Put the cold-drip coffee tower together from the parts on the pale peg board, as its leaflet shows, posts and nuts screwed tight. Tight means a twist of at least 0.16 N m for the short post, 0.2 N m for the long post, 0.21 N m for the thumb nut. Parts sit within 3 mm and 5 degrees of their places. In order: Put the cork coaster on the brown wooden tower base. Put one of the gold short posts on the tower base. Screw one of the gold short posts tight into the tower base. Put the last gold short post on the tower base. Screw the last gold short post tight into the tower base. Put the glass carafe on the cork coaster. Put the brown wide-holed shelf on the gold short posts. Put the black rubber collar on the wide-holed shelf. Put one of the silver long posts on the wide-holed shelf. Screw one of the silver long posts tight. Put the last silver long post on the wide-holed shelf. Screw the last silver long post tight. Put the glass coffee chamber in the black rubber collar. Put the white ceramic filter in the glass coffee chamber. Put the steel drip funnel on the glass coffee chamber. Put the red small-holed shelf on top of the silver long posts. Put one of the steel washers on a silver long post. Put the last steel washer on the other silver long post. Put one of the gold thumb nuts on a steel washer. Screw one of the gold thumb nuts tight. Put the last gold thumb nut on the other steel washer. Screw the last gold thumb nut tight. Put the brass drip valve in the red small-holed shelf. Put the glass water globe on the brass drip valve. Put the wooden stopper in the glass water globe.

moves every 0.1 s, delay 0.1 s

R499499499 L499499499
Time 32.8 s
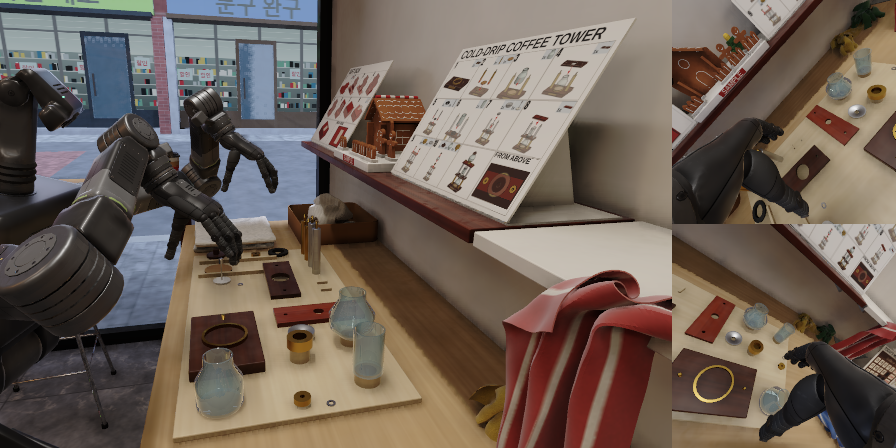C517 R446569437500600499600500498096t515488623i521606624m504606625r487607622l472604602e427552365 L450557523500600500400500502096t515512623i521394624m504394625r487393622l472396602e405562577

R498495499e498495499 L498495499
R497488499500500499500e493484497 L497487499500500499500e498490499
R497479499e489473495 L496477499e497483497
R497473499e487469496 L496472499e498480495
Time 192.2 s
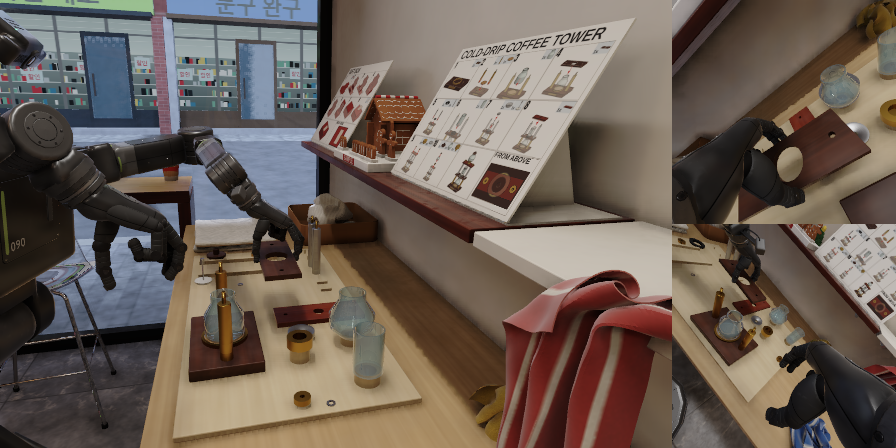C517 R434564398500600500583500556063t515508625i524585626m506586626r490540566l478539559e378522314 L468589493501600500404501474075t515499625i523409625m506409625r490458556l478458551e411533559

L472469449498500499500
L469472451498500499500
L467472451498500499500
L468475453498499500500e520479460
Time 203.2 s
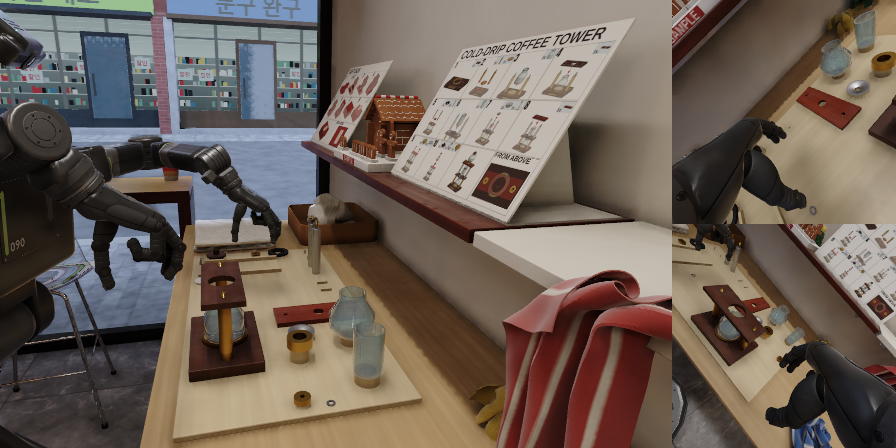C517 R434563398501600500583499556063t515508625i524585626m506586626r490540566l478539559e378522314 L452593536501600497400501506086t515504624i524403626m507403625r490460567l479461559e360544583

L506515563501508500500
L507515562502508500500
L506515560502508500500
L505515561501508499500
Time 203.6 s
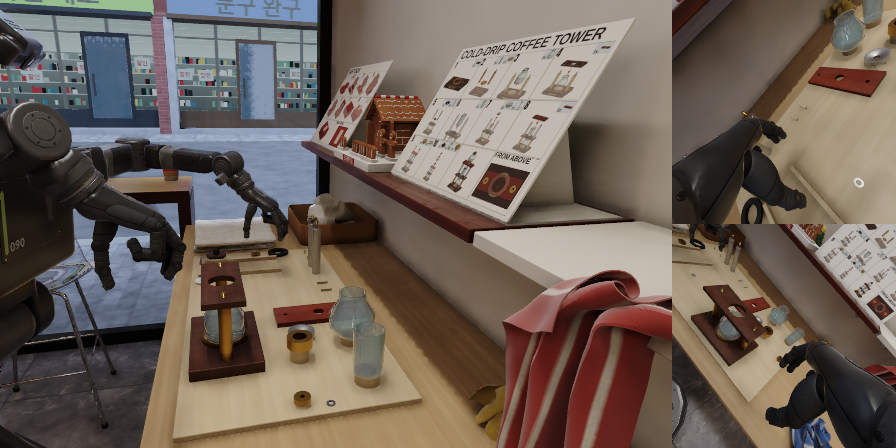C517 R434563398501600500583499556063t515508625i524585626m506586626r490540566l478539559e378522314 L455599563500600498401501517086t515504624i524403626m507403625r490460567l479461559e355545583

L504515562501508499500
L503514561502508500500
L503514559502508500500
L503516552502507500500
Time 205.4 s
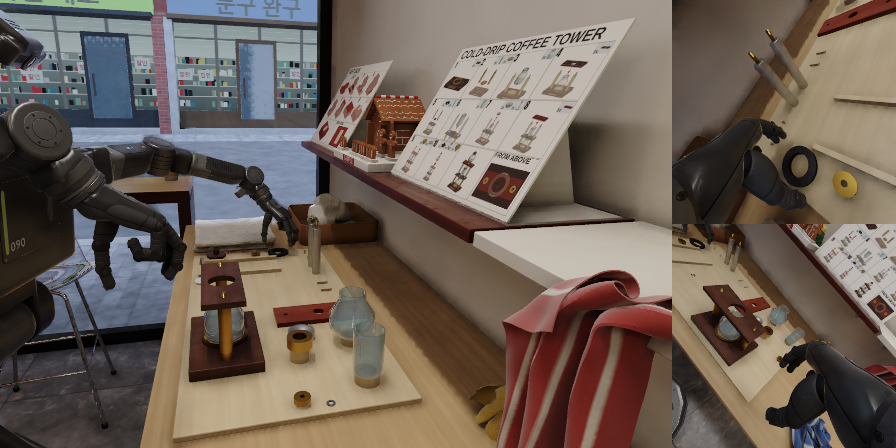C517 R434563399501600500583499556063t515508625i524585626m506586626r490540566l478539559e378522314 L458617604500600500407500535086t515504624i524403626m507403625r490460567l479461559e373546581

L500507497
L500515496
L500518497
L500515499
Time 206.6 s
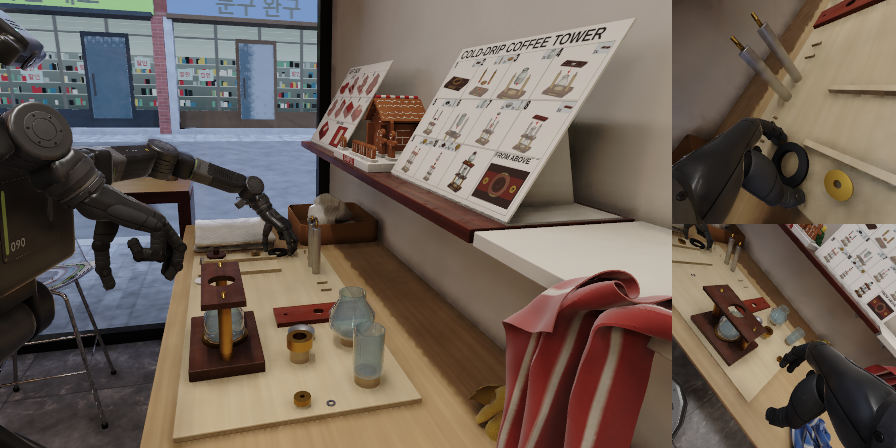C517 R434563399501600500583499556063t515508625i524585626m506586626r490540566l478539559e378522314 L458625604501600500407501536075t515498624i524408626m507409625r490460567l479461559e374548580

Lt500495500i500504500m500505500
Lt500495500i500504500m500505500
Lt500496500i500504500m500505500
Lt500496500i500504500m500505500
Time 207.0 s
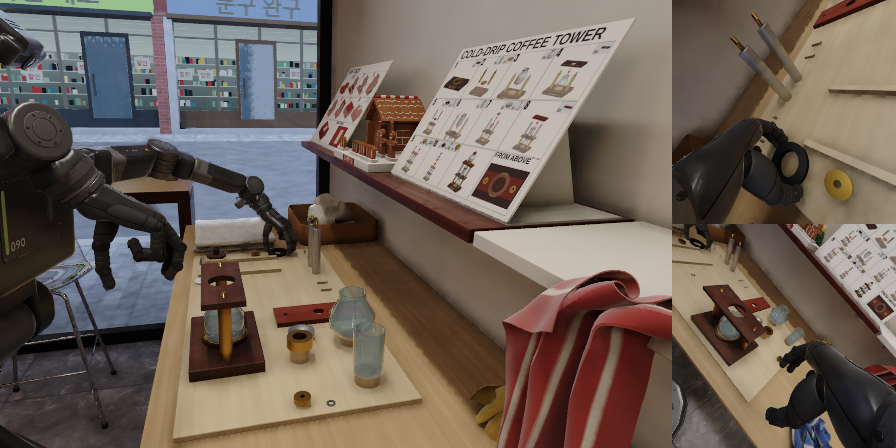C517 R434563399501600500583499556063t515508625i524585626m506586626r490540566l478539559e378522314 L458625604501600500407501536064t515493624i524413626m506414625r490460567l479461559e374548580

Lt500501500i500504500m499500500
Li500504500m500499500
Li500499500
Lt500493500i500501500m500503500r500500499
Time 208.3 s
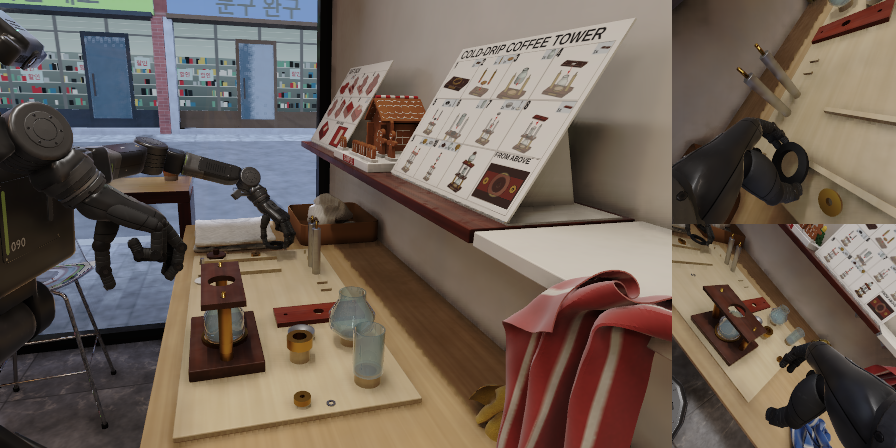C517 R434563399501600500583499556063t515508625i524585626m506586626r490540566l478539559e378522314 L457614591501600501407501536060t515491625i524416625m507416625r490460560l479460554e362545582

L496479439
L495479440
L495479439r500499499l500499499
L495480439
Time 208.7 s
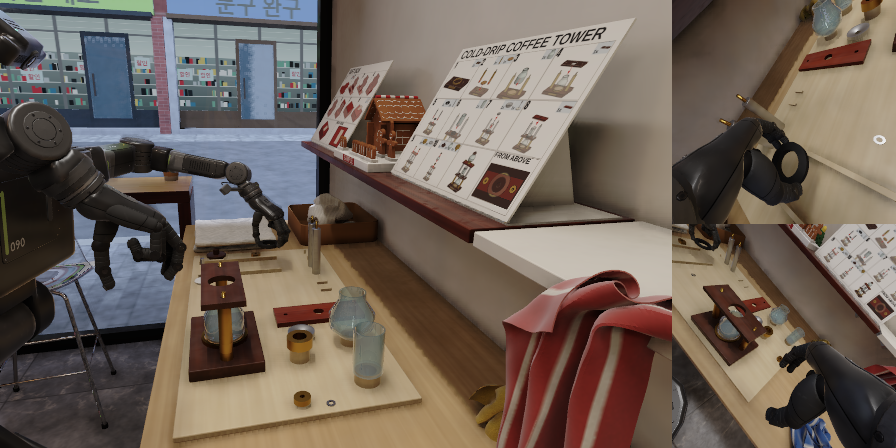C517 R434563399501600500583499556063t515508625i524585626m506586626r490540566l478539559e378522314 L455605565502600501407501536060t515491625i524416625m507416625r490459557l479459552e357545583

L495481439
L496480438i499507500r499499499l500500499
L497479439
L496479439
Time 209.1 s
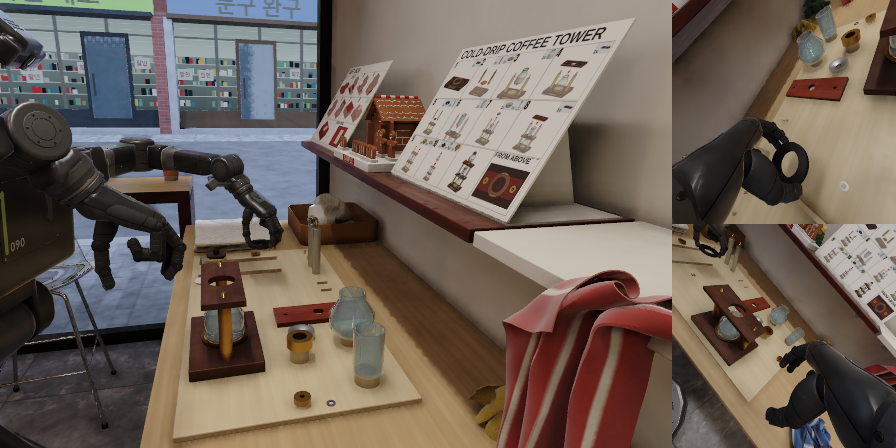C517 R434563398501600500583499556063t515508625i524585626m506586626r490540566l478539559e378522314 L453597539501600501407501536060t515491625i524416625m507416625r490458556l478458551e362544583

L495480439e532491496
L495481438e539487493
L496481438e545483489
L496482440
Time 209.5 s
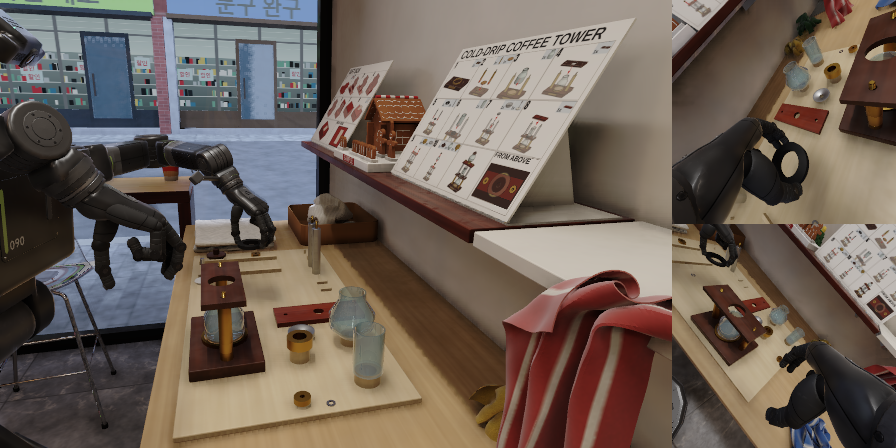C517 R434564398501600500583499556063t515508625i524585626m506586626r490540566l478539559e378522314 L451588513501600501407501536060t515491625i524416625m506416625r490458556l478458551e378539579

L496480440
L496480440
L495480438e553475465
L496480437e553473457
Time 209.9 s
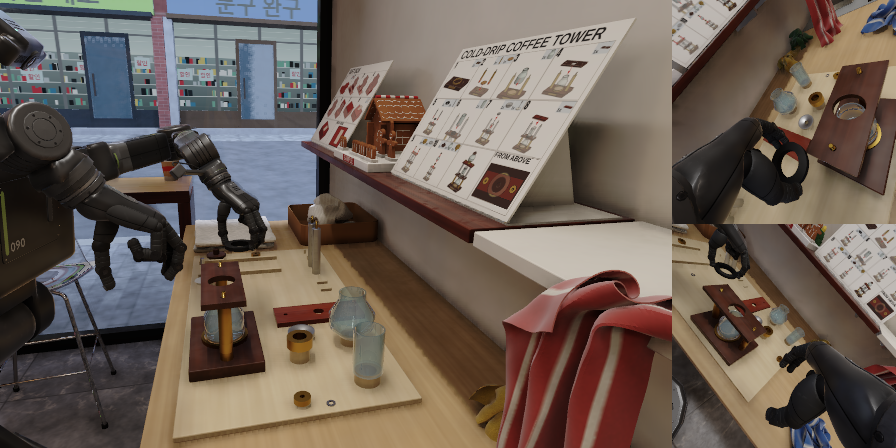C517 R434563398501600500583499556063t515508625i524585626m506586626r490540566l478539559e378522314 L449580488501600501407501536060t515491625i524416625m506416625r490458556l478458551e400531568

L496481439e548475453
L495487444e540479454
L495502458
L496519475
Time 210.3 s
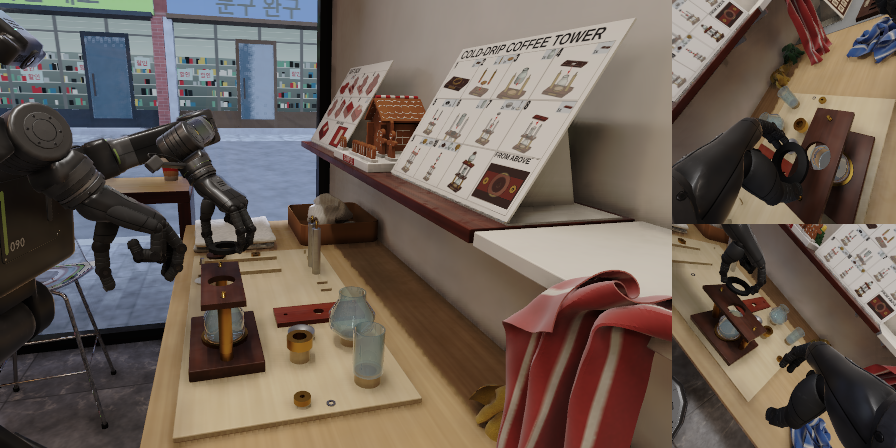C517 R434564398501600500583499556063t515508625i524585626m506586626r490540566l478539559e378522314 L448574463501600501407501536060t515491625i524416625m506416625r490458556l478458551e417522549

L498526490
L499523498
L500514502
L500505502
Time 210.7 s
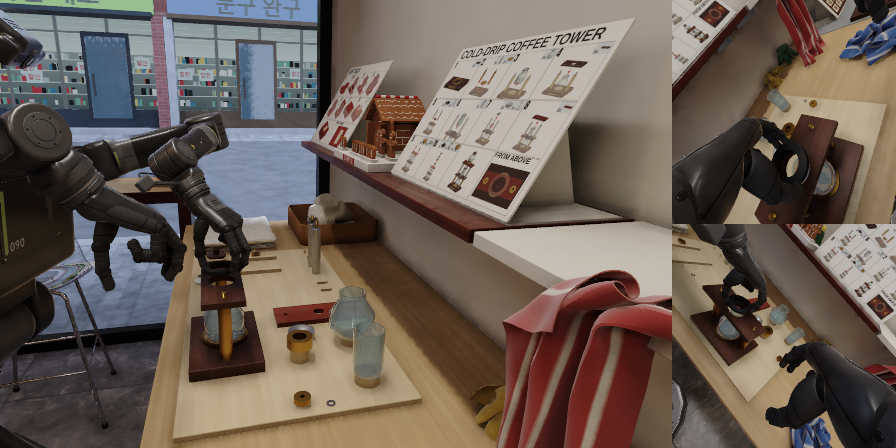C517 R434564398501600500583499556063t515508625i524585626m506586626r490540566l478539559e378522314 L447584458501600501407501536060t515491625i524416625m506416625r490458556l478458551e421527546

hold
hold
hold
L499500501
L499500502
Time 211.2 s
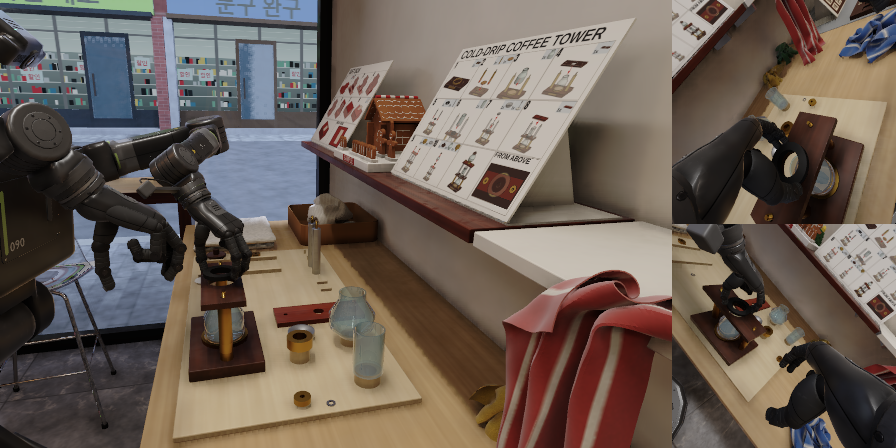C517 R434564398501600500583499556063t515508625i524585626m506586626r490540566l478539559e378522314 L447585458501600501407501536060t515491625i524416625m506416625r490458556l478458551e421527546

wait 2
L499499501
hold
L499500501
L500503501501500500500
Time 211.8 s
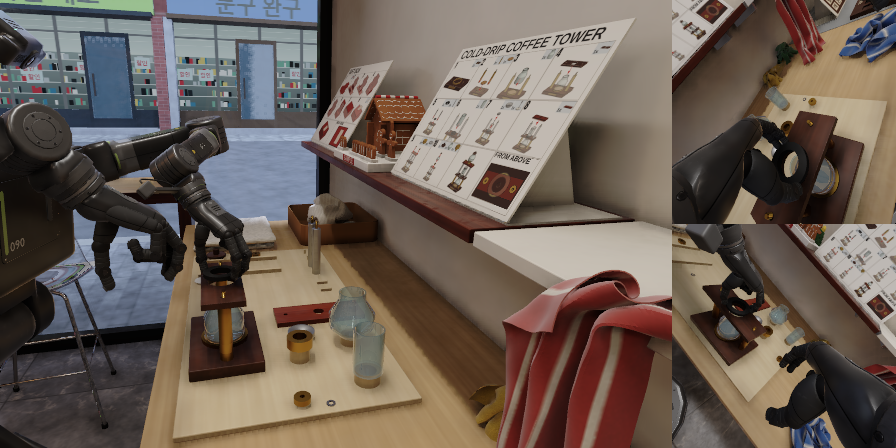C517 R434564398501600500583499556063t515508625i524585626m506586626r490540566l478539559e378522314 L447585459501600501407501536060t515491625i524416625m506416625r490458556l478458551e420528547

L500506501502500499500
L500507501502500499500
L500505501
L501503501
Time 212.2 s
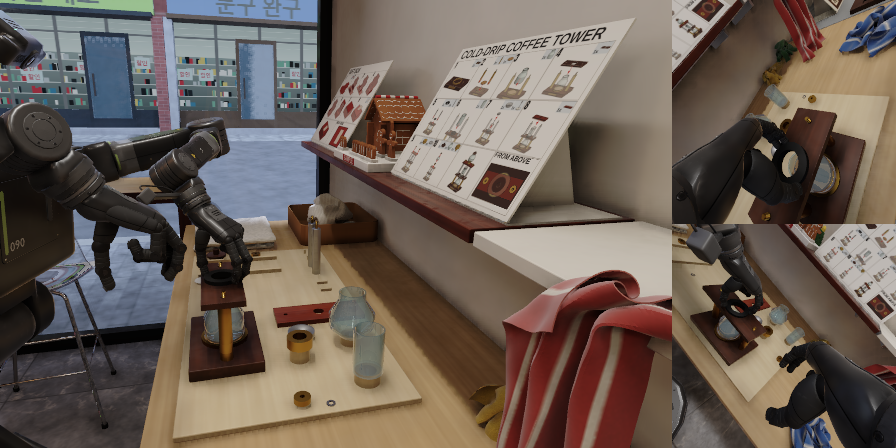C517 R434564398501600500583499556063t515508625i524585626m506586626r490540566l478539559e378522314 L448588459502600503407501536060t515491625i524416625m506416625r490458556l478458551e421529546

L500503501
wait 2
Lt501488500i500505500m499506499r500499500
Lt500496500i500502500m500502500
Lt500501500i500499500m500499500r500501500
Lt500501500i500498500m500498500r500501500
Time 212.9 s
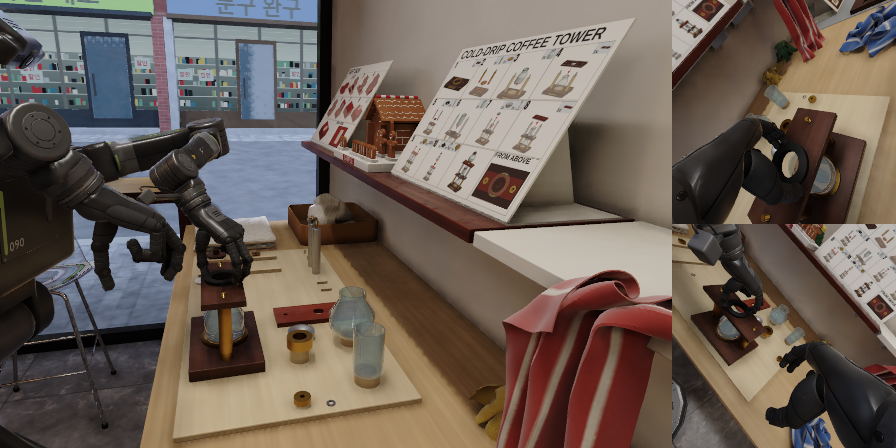C517 R434564398501600500583499556063t515508625i524585626m506586626r490540566l478539559e378522314 L448588459502600503407501536062t515493624i524416625m506416625r490458556l478458551e421529546

Lt500502500i500498500m500498500
Lt500502500i500497500m500497500
Lt500506500i500493500m500493500r500500501l500501501
Lt500510500i500488500m500489500r500502503
Lt500511500i500488500m500489500r500501506l500501504
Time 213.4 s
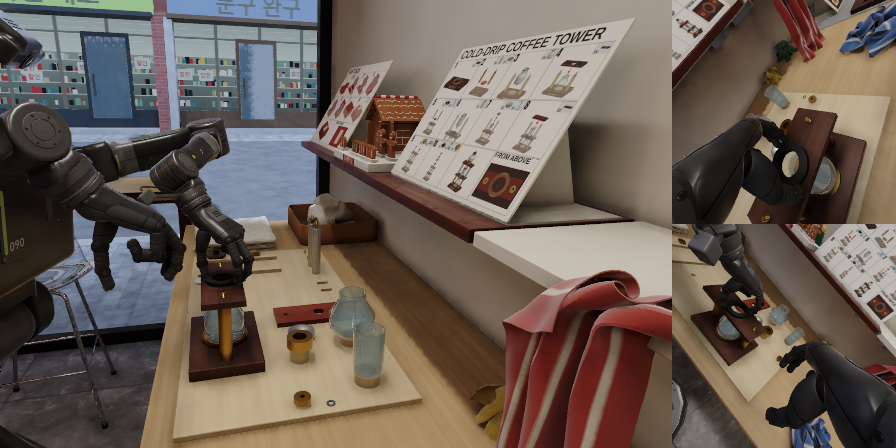C517 R434564398501600500583499556063t515508625i524585626m506586626r490540566l478539559e378522314 L448588459502600503407501536073t515497625i524409626m506409625r490459557l478459551e421529546

L499503501t500509499i500492499l501501503
L499501501t500505499m500500499r500500503l501501506
L499492501t500501500i500499500m500501500r500500505l501501505
L499482501t500491501i500505501m500504500r500500503
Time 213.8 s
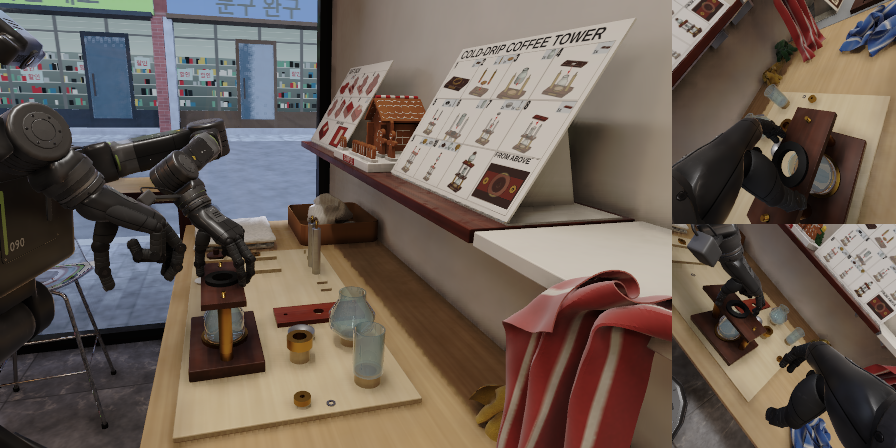C517 R434564398501600500583499556063t515508625i524585626m506586626r490540566l478539559e378522314 L448587459502600503407501536089t515506624i524401625m506403625r490460563l478461558e421529546

L500478501t500484502i499509502m500506501r500499499l500499498e496485501
L499481501t500483501i499509501m500507500r500500497l501500497
L499488501t500502500i500498500m500501500r500500502l500500501
L500493501t500509499i501497499m500497500r500501503
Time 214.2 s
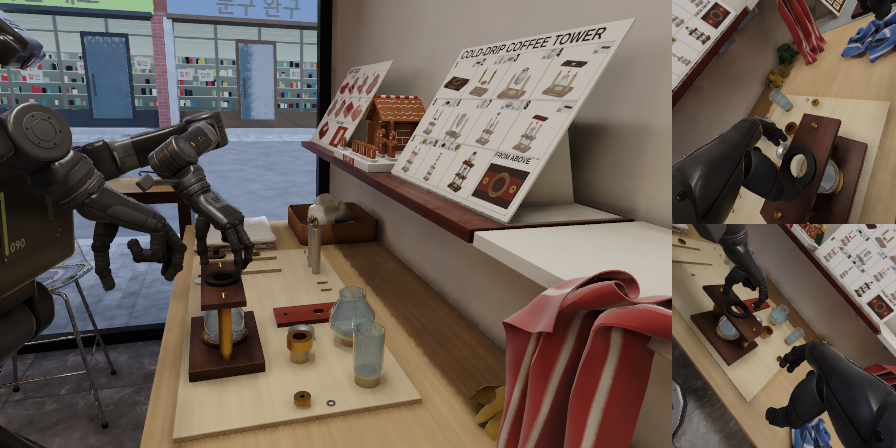C517 R434564398501600500583499556063t515508625i524585626m506586626r490540566l478539559e378522314 L448580459502600503407501536066t515491626i523409626m506410625r490460563l479461557e420524546

Lr500500502l500500502
Lr500500501l501500501
hold
hold
L500489505
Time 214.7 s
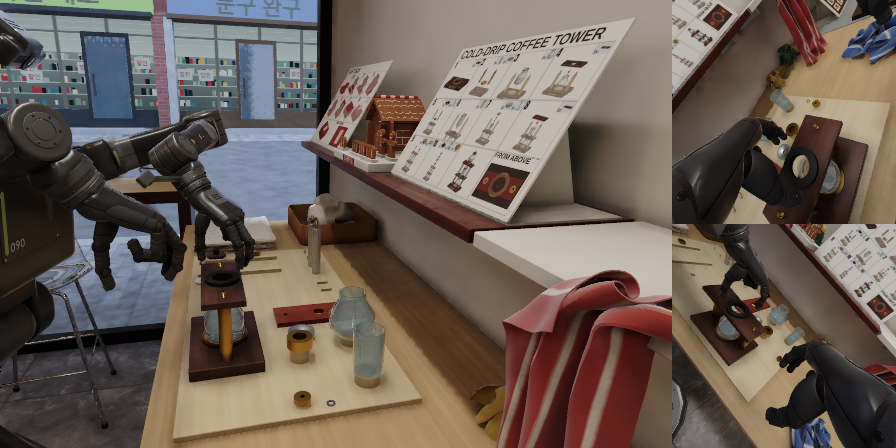C517 R434564398501600500583499556063t515508625i524585626m506586626r490540566l478539559e378522314 L448580459502600503407501536079t515500625i524406626m506406626r490460566l479461559e420524546

L503480513t500499500i500502500m500503500
L509485531499500500500t500493500i500508500m500508500
L513498548t500489500i500511500m500512500
L515505557t500490500i500511500m500512500e461516544
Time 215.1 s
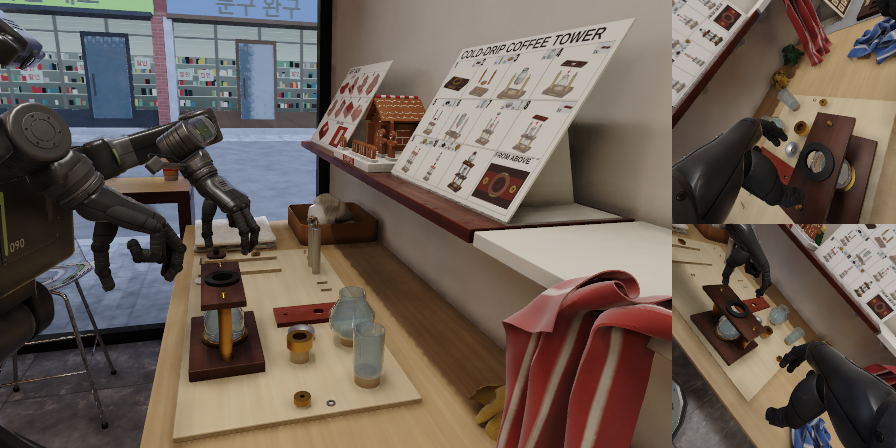C517 R434564398501600500583499556063t515508625i524585626m506586626r490540566l478539559e378522314 L451575471502600502407501536065t515494625i524414626m506414626r490460566l479461559e411525557

L517506559499500500500t500490500i500511500m500511500e459515538
L519504557t500491500i500505500m500505500
L520502556t500498500m500501500
L521498556t501492499i499506499m500506499r500500499l500500499
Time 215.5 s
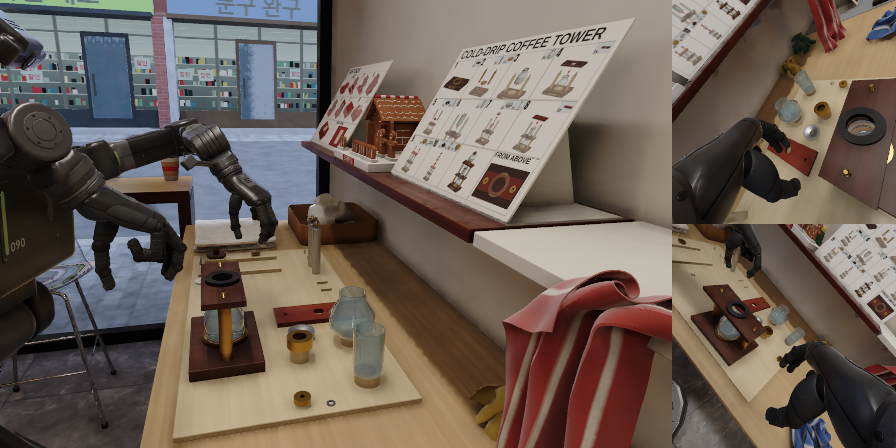C517 R434564398501600500583499556063t515508625i524585626m506586626r490540566l478539559e378522314 L460577495501600501407501536046t515484625i524423626m506423626r490460566l479461559e395532571

L522497557t500499500i500503500m500502500r500500499l500500501
L522497556t500495499i500503500m500503499l499500500
L522498555t499500500i500499500m500499500r500500501l500500501e485504508
L522498555m500499500e488502505
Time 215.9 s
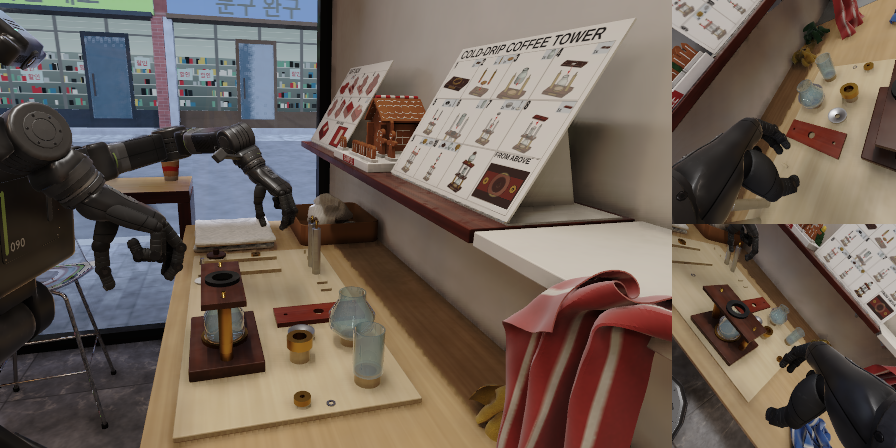C517 R434563398501600500583499556063t515508625i524585626m506586626r490540566l478539559e378522314 L469576520501600501407501536038t515480624i524426625m506426625r490460566l478461560e385536576

L522497555e493502503
L524497555500500500500t500501500
L527498556
L528498554
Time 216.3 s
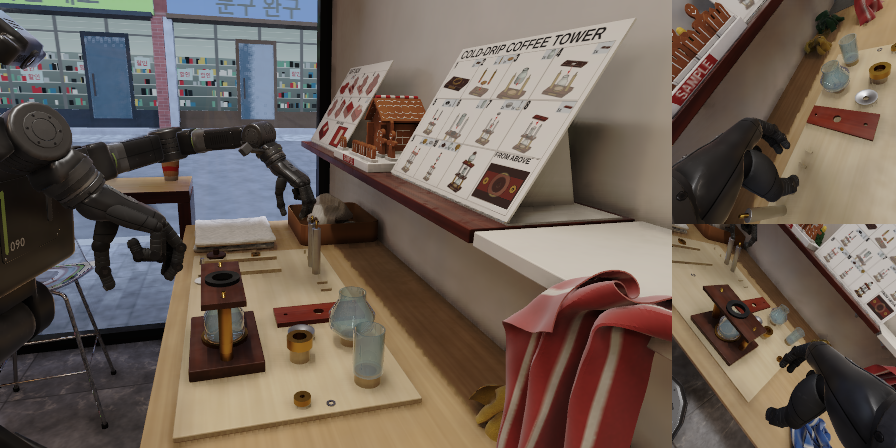C517 R434564398501600500583499556063t515508625i524585626m506586626r490540566l478539559e378522314 L480576543501600500407501536040t515481624i523426625m506425625r490460566l479461560e384537577

L527498552500500500500
L524501545
L520507536
L512513521e510501495
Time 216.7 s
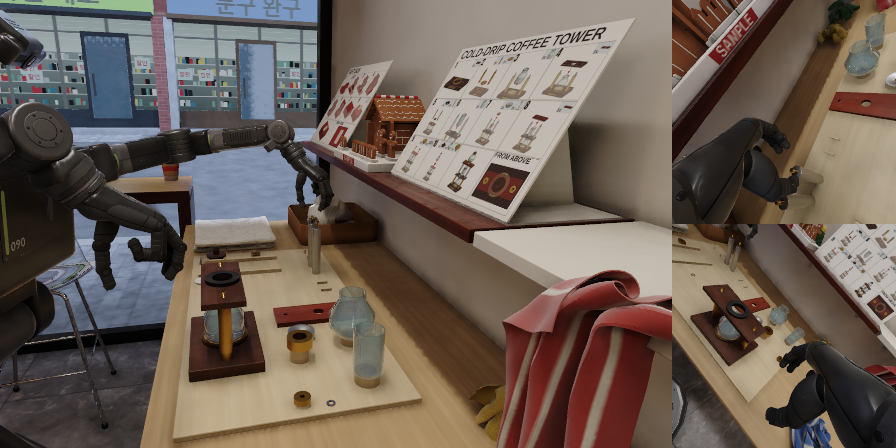C517 R434564399501600500583499556063t515508625i524585626m506586626r490540566l478539559e378522314 L491577563500600500407500536041t515481624i523426625m506425625r490460567l479461560e392537573

Re500498501 L504516507
L500511500
L499504499
hold
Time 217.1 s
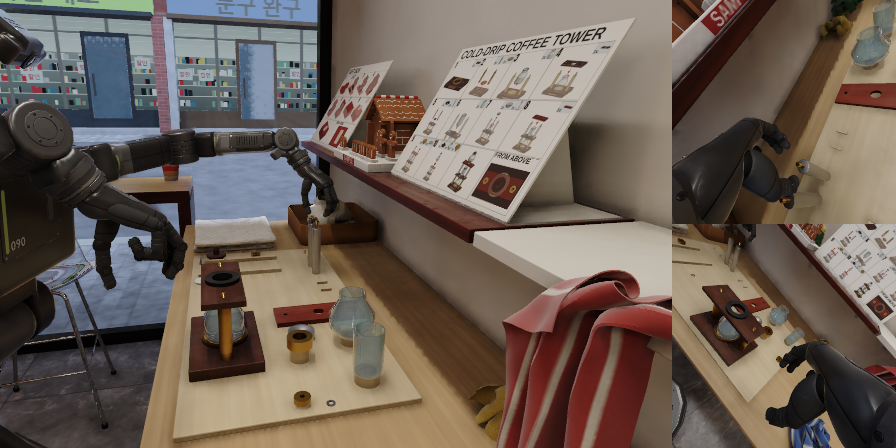C517 R434564398501600500583499556063t515508625i524585626m506586626r490540566l478539559e378521315 L492582565501600500407501536041t515481624i523426625m506425625r490460567l479461560e393537573

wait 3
L499498499
L499498498
L499498498
L499498498
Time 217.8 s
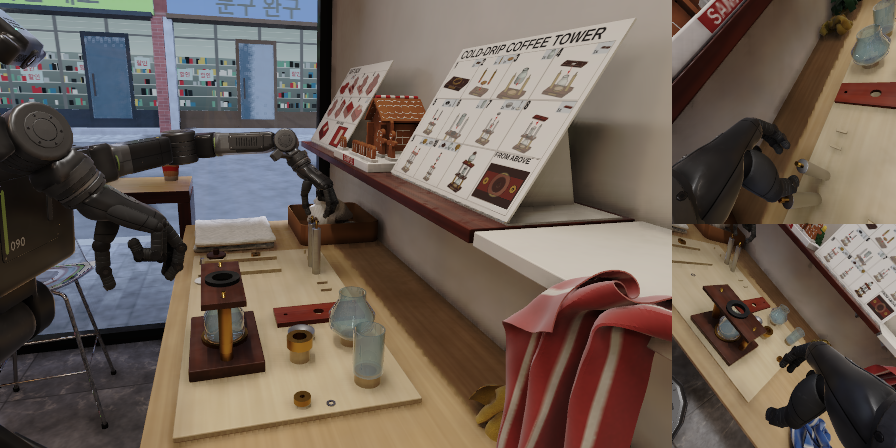C517 R434564398501600500583499556063t515508625i524585626m506586626r490540566l478539559e378521314 L492582565501600500407501536041t515481624i523426625m506425625r490460567l479461560e393537573

hold
hold
L499508499
L499518498
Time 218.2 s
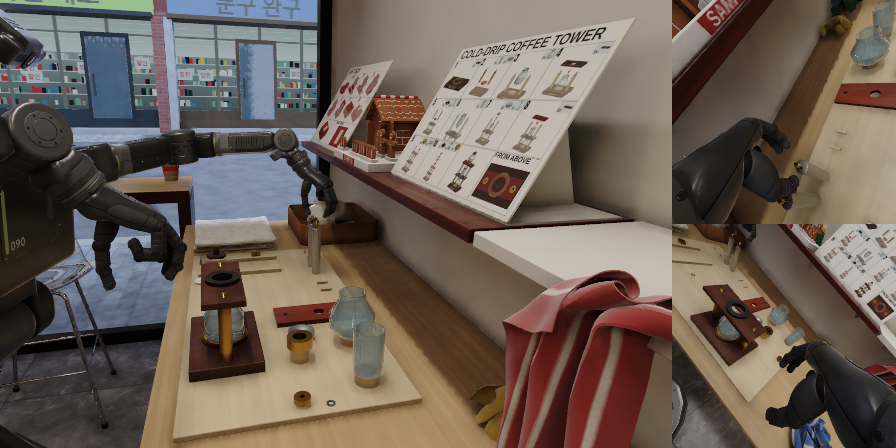C517 R434564398501600500583499556063t515508625i524585626m506586626r490540566l478539559e378521314 L492583564501600500407501536041t515481624i523426625m506425625r490460567l479461560e393538573

L499523498
L499523498
L499522498
L499518498
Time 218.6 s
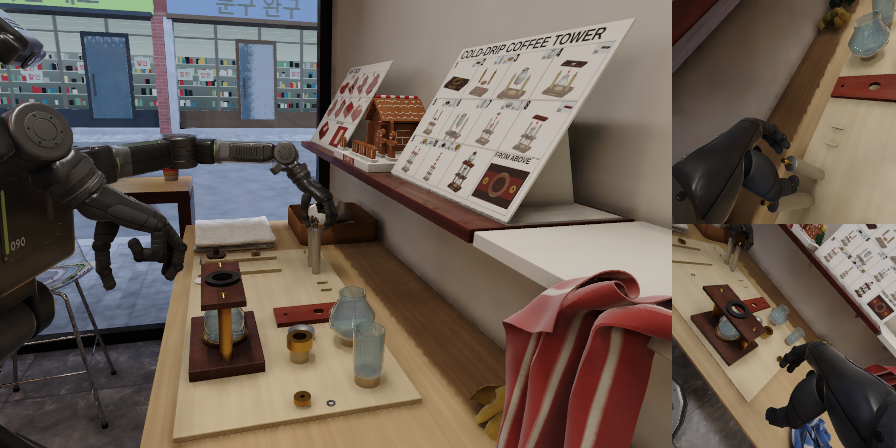C517 R434564398501600500583499556063t515508625i524585626m506586626r490540566l478539559e378521314 L492594564501600500407501536041t515481624i523426625m506425625r490460567l479461560e393541573

L499510498
L499503499
hold
Lt500497500i500502500m500502500
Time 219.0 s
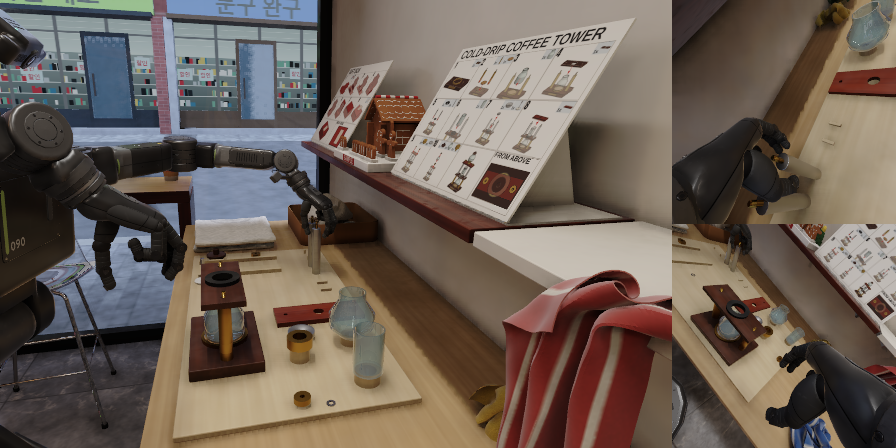C517 R434564398501600500583499556063t515508625i524585626m506586626r490540566l478539559e378521314 L492597564501600500407501536041t515481624i523426625m506425625r490460567l479461560e393542573

Lt500495500i500504500m500505500
Lt500495500i500504500
Lt500496500i500504500m500505500
Lt500496500i500504500m500505500
Lt500496500i500504500m500505500
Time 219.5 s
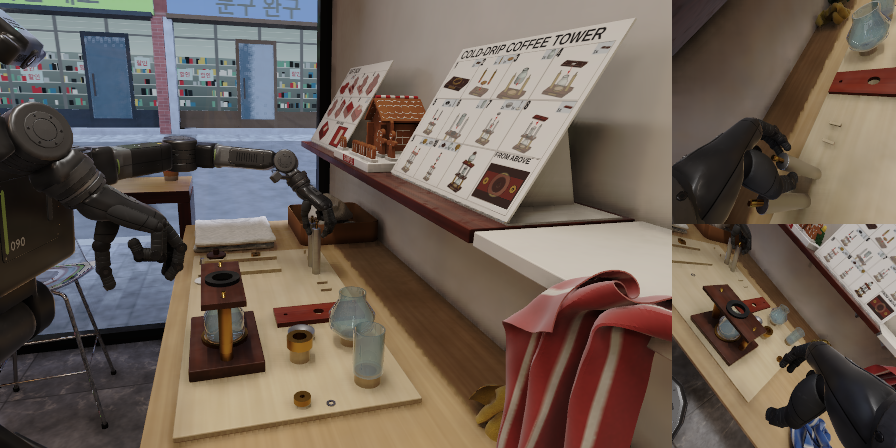C517 R434564398501600500583499556063t515508625i524585626m506586626r490540566l478539559e378521314 L492597564501600500407501536030t515476624i523431625m506431625r490460567l479461560e393542573

Lt500496500i500504500m500505500
Lt500496500i500504500m500505500
Lt500496500i500504500m500505500
Lt500501500i500504500m500499500
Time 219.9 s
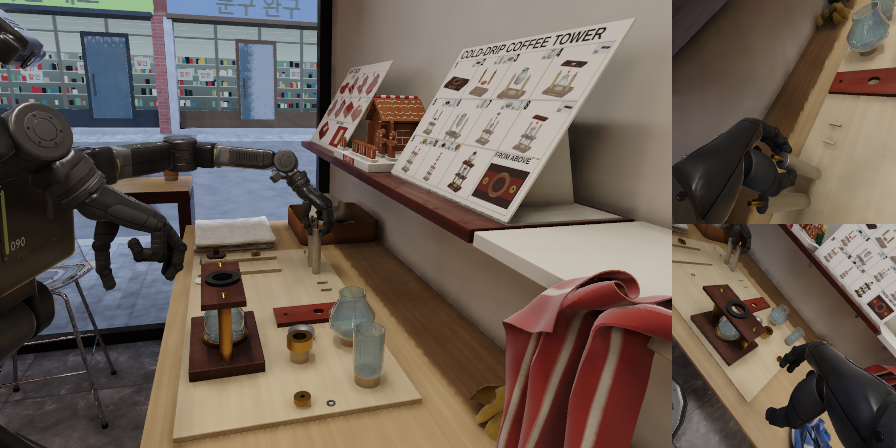C517 R434564398501600500583499556063t515508625i524585626m506586626r490540566l478539559e378521314 L492597564501600500407501536021t515472625i523436625m506437626r490460567l479461560e393542573

Li500504500m500499499
Lt500495499i500501500m500503499
Lt501488497i500502499m500506498r500500498l500500498
Lt501487497i499503499r500500497l501500497
Lt501487497i499505498m500506498r500500497
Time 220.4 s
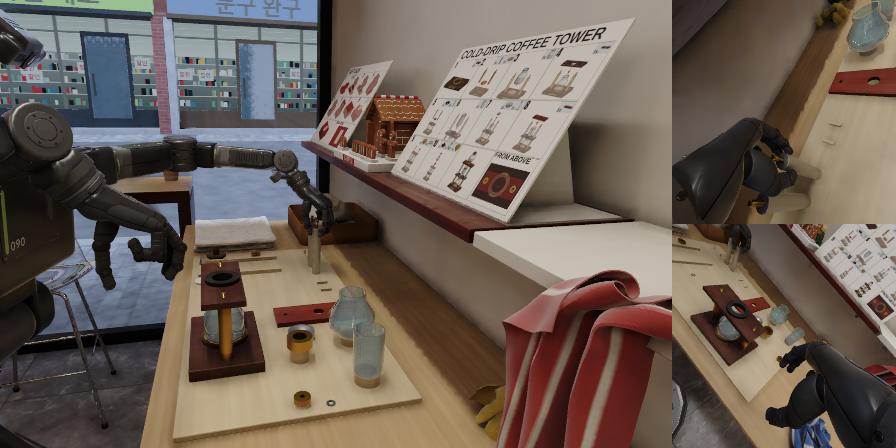C517 R434564398501600500583499556063t515508625i524585626m506586626r490540566l478539559e378521314 L492597564501600500407501536019t515471624i524437625m506438625r490460565l479461559e393542573

L499496499t501487497m499507498r500500497l501499497
L499484499i499506498r500500497
L499471495500499500500t501487496r500500497l500500498
L498467478500495500500t501485496i499507498m500508497r500500497l500500498
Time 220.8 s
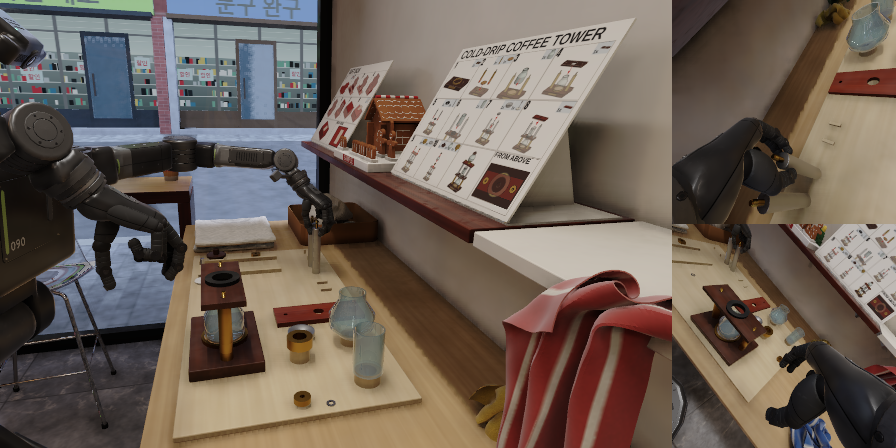C517 R434564399501600500583500556063t515508625i524585626m506586626r490540566l478539559e378521314 L492593564501600500407501536018t515471624i524437625m506438625r490460562l479460556e392541574

L497471458500491500500t501484495l500500498
L496475443500488500500t501483495i499508498m500509496r500499497l500499498
L496478437500486500500l500499498e508485495
L497480434500486500500r500499498l500499498e515482490
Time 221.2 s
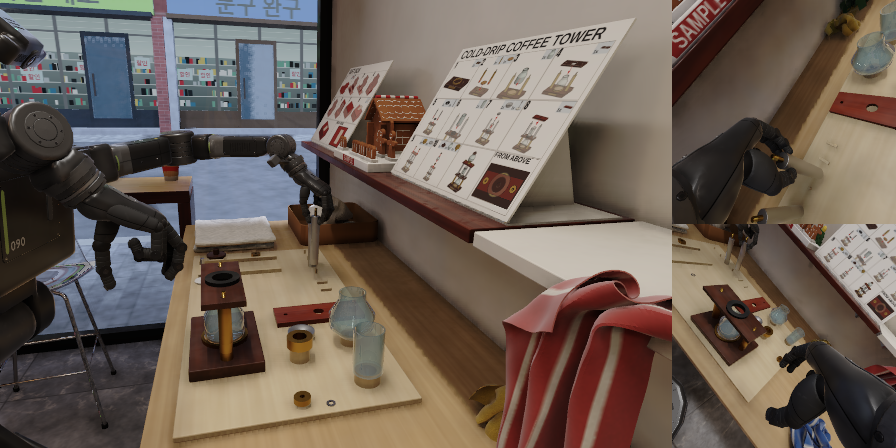C517 R434564399501600500583499556063t515508625i524585626m506586626r490540566l478539559e378522315 L490582545501600500403500522017t515470624i524438625m506438625r490459558l479460553e393536573

L497480435500486500500
L495480436499485500500
L492480437499485500500r499499499l500499499
L489479438499485500500e528478473
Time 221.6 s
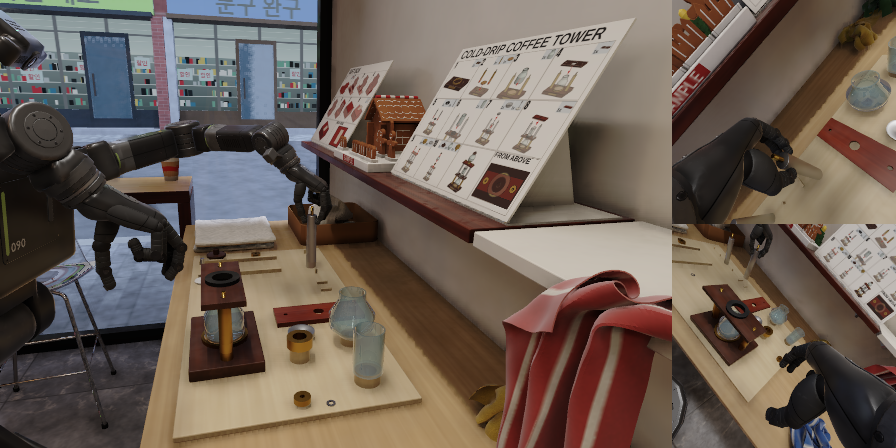C517 R434564398501600500583499556063t515508625i524585626m506586626r490540566l478539559e378522315 L489574518501600500400501501017t515470624i524438625m506438625r490459557l478459551e403529565

L487479440500485500500e529476468
L484479441500485501500e527476466
L480480440500486501500e527475460
L476479442500486500500
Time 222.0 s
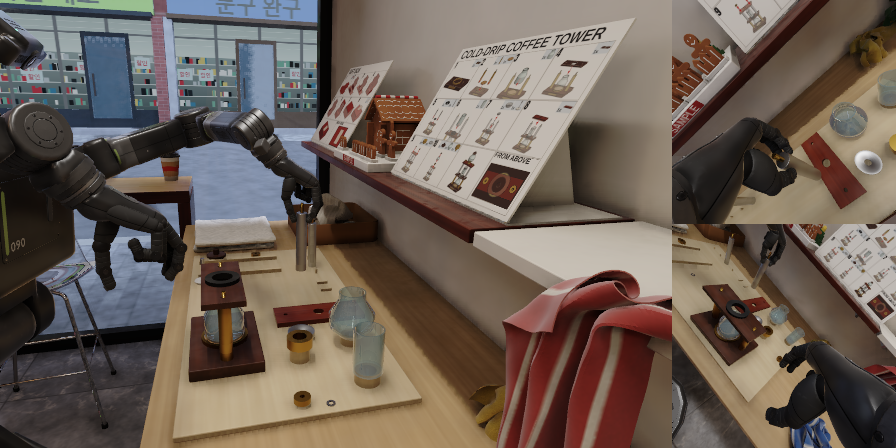C517 R434564398500600500583500556063t515508625i524585626m506586626r490540566l478539559e378522315 L483566492500600501402500479017t515470624i524438625m506438625r490458556l478458551e414518551

L472480444500485500500
L469480446500485500500
L467479446500486500500e514475448
L466479446499486500500e509473444
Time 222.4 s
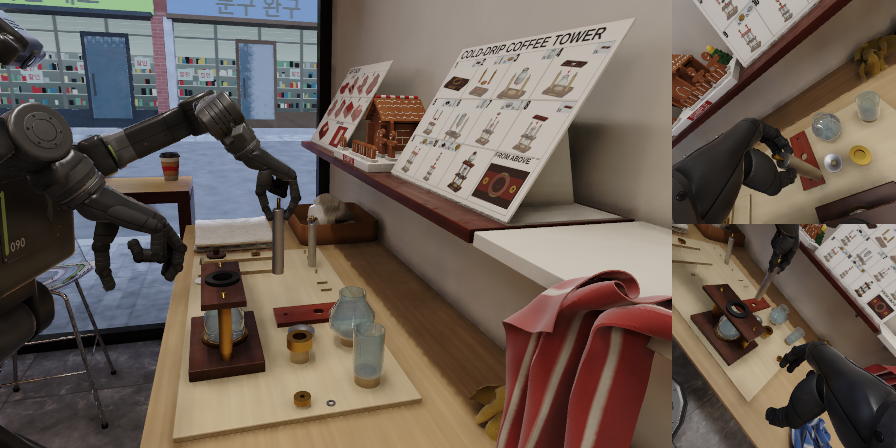C517 R434564398501600500583499556063t515508625i524585626m506586626r490540566l478539559e378522315 L471558468501600501409501459017t515470624i524438625m506438625r490458556l478458551e422508530

L465480446499486501500e501468440
L465483448500487501500e493467439
L468487454500488500500e487469443
L479501470500492500500e493486462
